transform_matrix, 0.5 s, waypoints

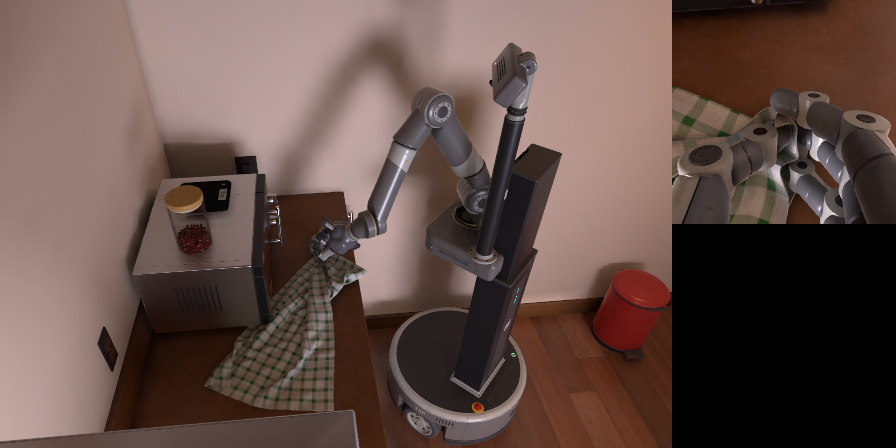R 431 405 954, 70 15 -70, 38 -91 18, 0, tips 0 -5 176, 30 -2 175, 0 15 181, -30 -6 172. Camera -479 1373 2166, 50 -58 -64, -77 -64 -1
matrix: 0.605 0.376 0.702 0.431 0.391 -0.908 0.150 0.405 0.694 0.183 -0.696 0.954; gripper: 0.000; thumb: 0.000 -0.005 0.176; index: 0.030 -0.002 0.175; middle: 0.000 0.015 0.181; ring: -0.030 -0.006 0.172

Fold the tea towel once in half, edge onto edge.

matrix: 0.601 0.375 0.706 0.436 0.392 -0.908 0.149 0.402 0.696 0.187 -0.693 0.952; thumb: 0.000 0.006 0.170; middle: 0.000 0.000 0.175; ring: -0.030 -0.001 0.175
